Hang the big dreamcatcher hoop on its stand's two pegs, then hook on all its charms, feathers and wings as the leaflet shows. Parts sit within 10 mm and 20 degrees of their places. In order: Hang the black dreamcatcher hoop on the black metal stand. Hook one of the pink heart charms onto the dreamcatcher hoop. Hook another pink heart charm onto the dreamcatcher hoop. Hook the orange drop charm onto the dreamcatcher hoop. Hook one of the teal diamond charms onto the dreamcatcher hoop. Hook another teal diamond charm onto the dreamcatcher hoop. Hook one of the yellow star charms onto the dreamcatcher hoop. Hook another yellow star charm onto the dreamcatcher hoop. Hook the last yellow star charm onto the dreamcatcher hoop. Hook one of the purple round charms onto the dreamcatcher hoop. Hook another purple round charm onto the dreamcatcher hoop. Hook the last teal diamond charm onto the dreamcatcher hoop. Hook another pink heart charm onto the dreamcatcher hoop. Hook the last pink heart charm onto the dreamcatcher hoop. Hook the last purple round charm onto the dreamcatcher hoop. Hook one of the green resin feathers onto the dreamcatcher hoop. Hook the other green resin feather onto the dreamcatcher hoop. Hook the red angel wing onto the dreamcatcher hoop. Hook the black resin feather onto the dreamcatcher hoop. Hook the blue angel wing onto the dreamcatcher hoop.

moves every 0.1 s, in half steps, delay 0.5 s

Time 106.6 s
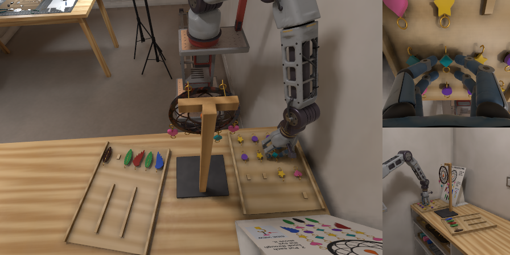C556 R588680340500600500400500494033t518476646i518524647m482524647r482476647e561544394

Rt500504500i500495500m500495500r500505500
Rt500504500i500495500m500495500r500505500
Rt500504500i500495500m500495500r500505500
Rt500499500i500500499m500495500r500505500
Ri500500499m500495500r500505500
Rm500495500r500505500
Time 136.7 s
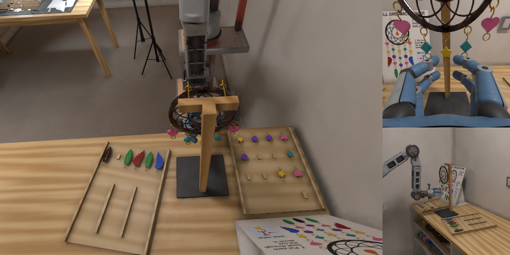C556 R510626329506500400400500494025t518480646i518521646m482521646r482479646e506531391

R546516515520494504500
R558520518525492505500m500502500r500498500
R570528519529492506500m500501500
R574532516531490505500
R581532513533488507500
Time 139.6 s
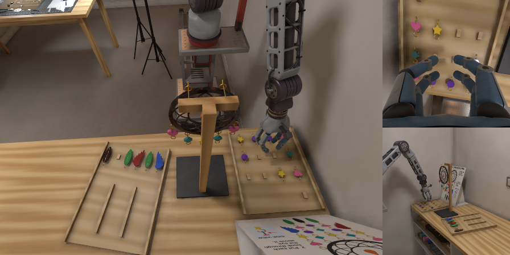C556 R579661336508597479402504481028t518478646i518522646m482522646r482477647e552526401

R525550457505506503500
R512552469
R503542482
R498524494
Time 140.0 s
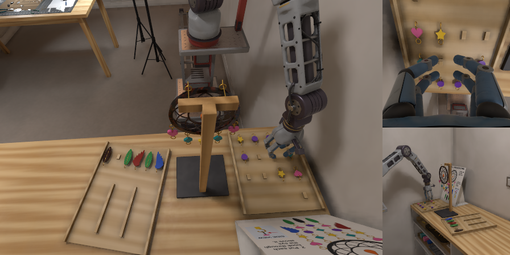C556 R585662329502600496401501490028t518478646i518522646m482522646r482477647e556538395

R499510498
hold
hold
R500502500
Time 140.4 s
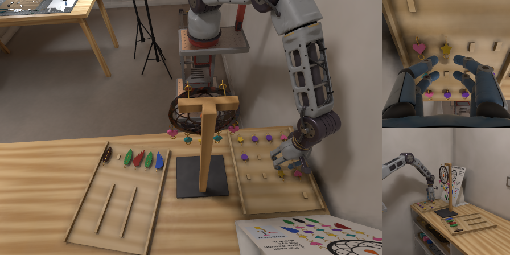C556 R589671322500600500400500494028t518478646i518522646m482522646r482477647e559551390

R500508500
R499514498
R499518498
R499518498
R500518500
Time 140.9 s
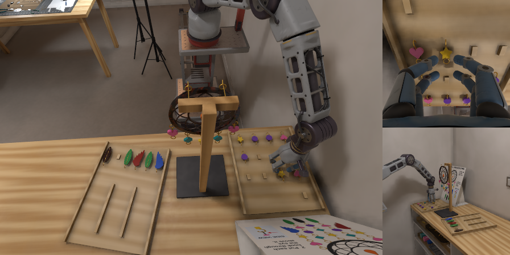C556 R589674321500600499400500494028t518478646i518522646m482522646r482477647e559552389

R500514500
R498510501
hold
R500504500
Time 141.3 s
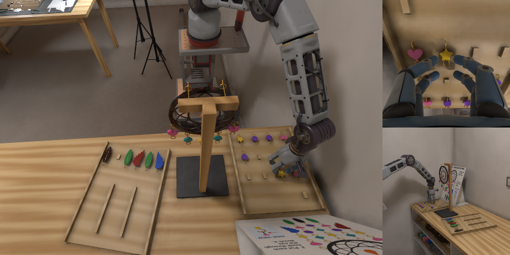C556 R589677321500600499400500494028t518478646i518522646m482522646r482477647e559555389

hold
R500502500
hold
hold
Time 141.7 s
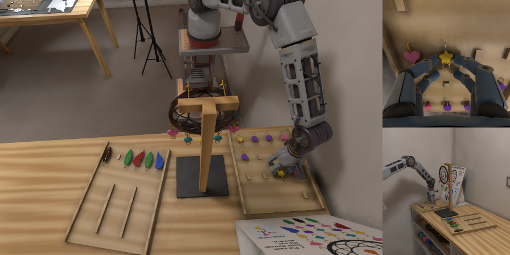C556 R589679321500600499400500494028t518478646i518522646m482522646r482477647e559556388

Rt500503500i500498500m500497500r500503500
Rt500504500i500496500m500495500r500505500
Rt500504500
Rt500504500i500496500m500495500r500505500
Rt500504500i500496500m500496500r500505500
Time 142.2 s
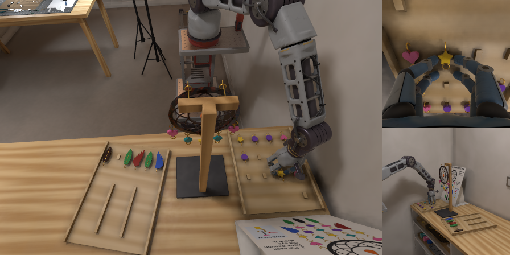C556 R589680321500600499400500494028t518478646i518522646m482522646r482477647e559556388

Ri500496500
Rt500502499i500496499m500495498r500505498
Rt500501500i500500501m500499500r500501500
Rt500502499i500498499m500497499r500503499
Rt500503499i500496499m500497499r500504499
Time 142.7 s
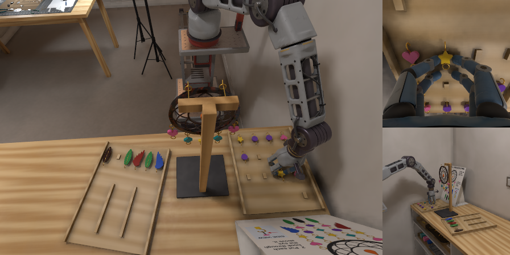C556 R589680321500600499400500494019t518483646i518518646m482517647r482483647e559556388

hold
hold
hold
hold
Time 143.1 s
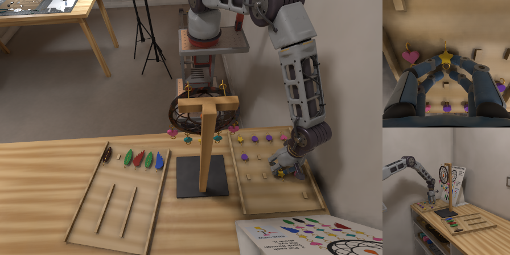C556 R589680321500600499400500494015t518485646i518516647m482513646r482487646e559556388

R500496500
R500490500
R500480500
R500470500
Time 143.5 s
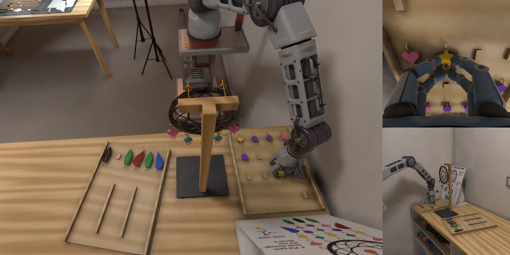C556 R589680321500600499400500494013t518485646i518515646m482510645r482491645e559556388

R499446502498498499500
R495428506493496496500
R489430514483492492500
R483450522477488492500
R480468531474484491500
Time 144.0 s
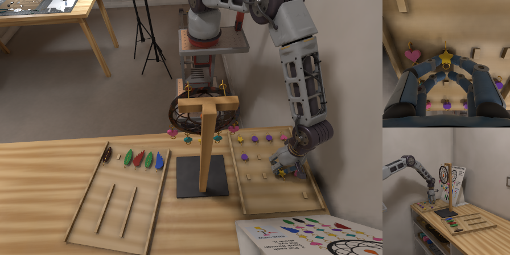C556 R589676321500600499400500494013t518485646i518515646m482510645r482491645e559554389

R479478535474484491500
R478484538475486493500
R476486538473486493500
R477488540473486493500
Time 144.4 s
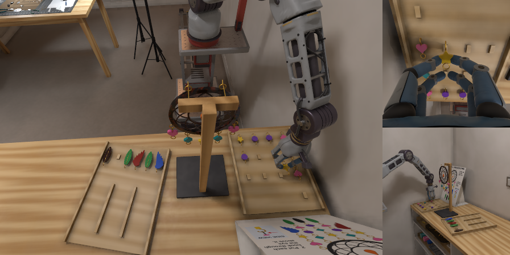C556 R587663323505599489401503488013t518485646i518515646m482510645r482491645e556538395

R477486540474488495500
R477484540474488495500
R477482540474490495500
R476480538471492494500
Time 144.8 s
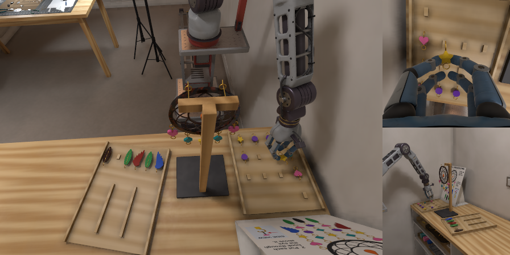C556 R583659330512595471403506476013t518485646i518515646m482510645r482491645e552525402

R477478534471492494500
R477476528471494494500
R479474519469496495500
R474474510469500493500
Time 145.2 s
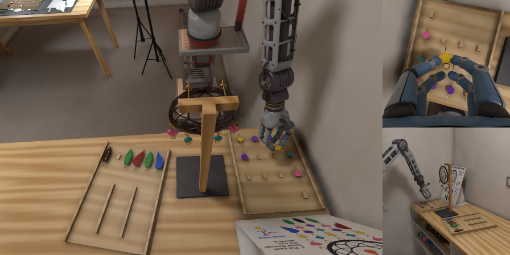C556 R578655338519587455406504467013t518485646i518515646m482510645r482491645e549517407

R463476503468504491500
R451476496470510490500t500503499i500496499m500498500r500501500
R441476492471514492500t500504499i500495498r500502499
R436472488469516495500
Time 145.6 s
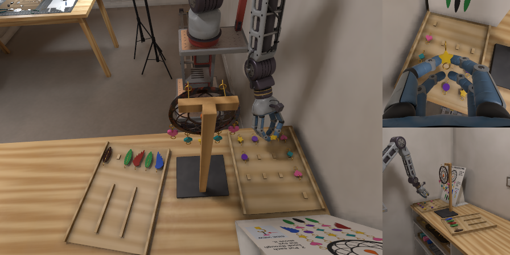C556 R574650344525575438407500463013t518485646i518515646m482510645r482491645e547513410

R437470483467516495500m500498499
R444464475467514493500t500504499i500494498r500501500
R454460470467512493500
R458458473465510494500
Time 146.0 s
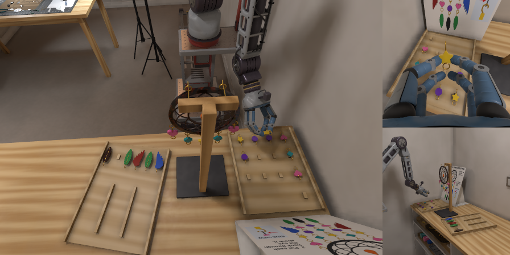C556 R564644343525558422405498469013t518486646i518515646m482509645r482491645e543515408

R458460477464510492500
R453466481466512491500t500503499i500496499m500501501r500499501
R444472481467514493500i500497499m500502501r500498501
R438482473471514494500t500502499i500498500m500503501r500498501
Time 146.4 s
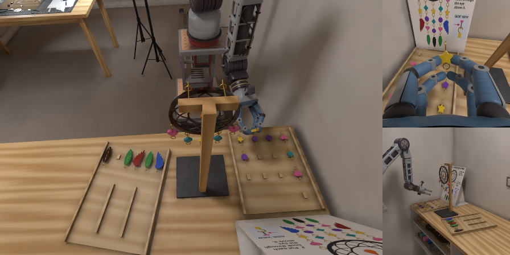C556 R552636338519538409402497479012t518486646i518515646m482508644r482492644e538518403

R437488464477512494500r500498501
R452490464482508495500t500501500i500499500m500503501r500497501
R472490471487504498500
R489494483i500497499m500501501r500499500
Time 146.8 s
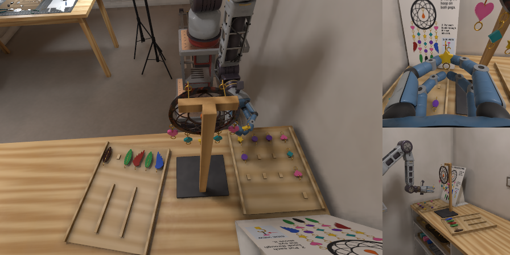C556 R542628333512514402401498487013t518486646i518515646m482509645r482492645e534524397

R497498490i500498499
Rr500499500
Rm500501500
Ri500499500
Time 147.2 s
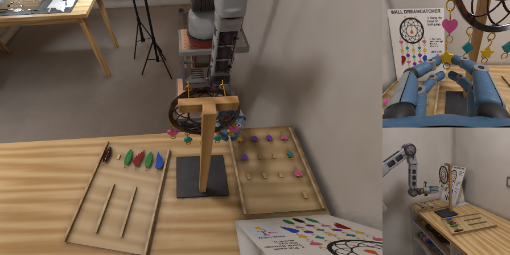C556 R532625327506501400400500494014t518486646i518516647m482511645r482489646e527530392

Rt500501499
hold
R500500494
R500500487t500503499i500495498m500497499r500503499
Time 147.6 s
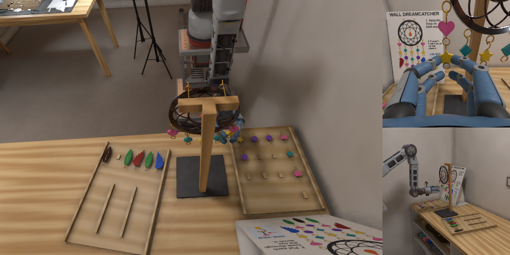C556 R532625325506500400400499494014t518486647i518515646m482512646r482488646e527530392

R500500485i500494498m500496499
R498500488r500503499
R499500490
R500500492i500496499
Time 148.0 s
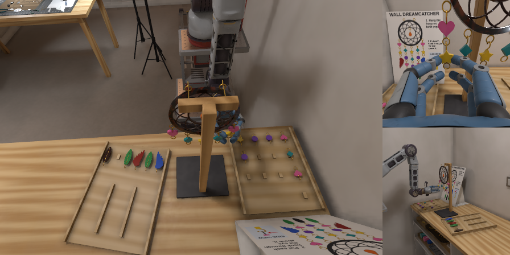C556 R532625325506500400400499494014t518486646i518516647m482513646r482488646e527530392

R502500493
R500500494
R501502496i500497499m500501500
Rt500502499r500499500
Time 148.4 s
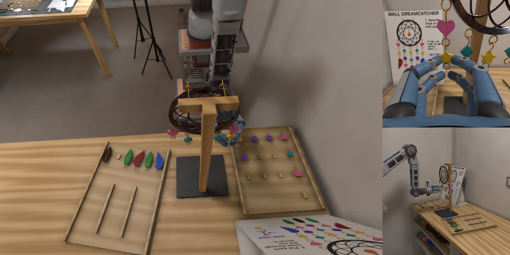C556 R532625322506500400400499494013t518486646i518515646m482509645r482491645e527531392

R500504500i500498499m500502500
R500504500t500501500r500498501
R500506500t500503500i500496499m500499500r500501500
R501506502i500495499
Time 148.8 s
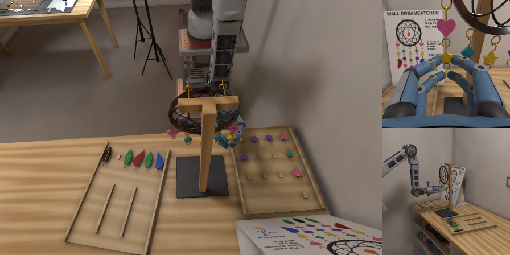C556 R532625321506500400400499494013t518486646i518515647m482509645r482491645e527531391

Rt500504499
Rm500498500r500502500
Rt500503499m500500501r500501500
Rt500502499i500497499m500501500r500499500
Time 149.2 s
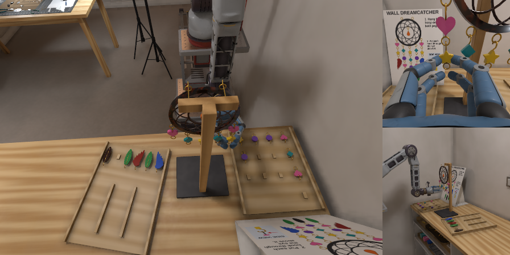C556 R532626321506500400400499494014t518486646i518515646m482511645r482490645e527532391

Rm500502500
Ri500498499m500502500r500497501
R500502500t500501500r500499501
Ri500499500m500499500r500501500
